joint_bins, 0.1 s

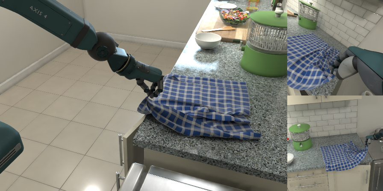R joints 57 8 121 5 24, 371 -432 1069, 30 -3 -95, 24 -96 10, 0, tips 14 39 123, 21 44 123, 4 46 125. Torso joints 631. Camera -310 -640 1523, 79 27 -55, 33 -94 1

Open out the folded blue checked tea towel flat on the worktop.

133 126 137 122 126 0 128 128 128 128 128 128 128 128 128 128
